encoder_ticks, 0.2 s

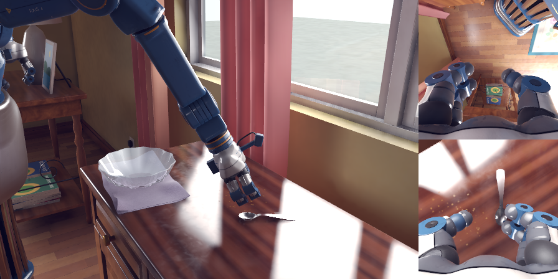R joints 104 52 33 90 56 -19 13, 147 -753 59, 7 -50 -86, -99 -17 2, 44, tips 0 -34 109, 15 32 110, -15 33 110. L joints -7 35 23 132 -65 32 41, 380 3 224, 9 -10 -99, -70 70 -13, 40, tips 0 32 116, 15 -31 118, -15 -30 118. Torso joints 247. Camera -658 -856 483, 91 22 -35, 23 -97 0
3230,2640,2420,3075,2685,1828,2190,44,0,-34,109,15,32,110,-15,33,110,1965,2444,2310,3553,1310,2415,2511,40,0,32,116,15,-31,118,-15,-30,118,247

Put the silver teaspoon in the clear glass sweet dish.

3191,2624,2362,3017,3095,1870,1812,42,0,-31,108,15,28,109,-15,30,109,1964,2445,2307,3554,1305,2412,2516,40,0,32,116,15,-31,118,-15,-31,118,248
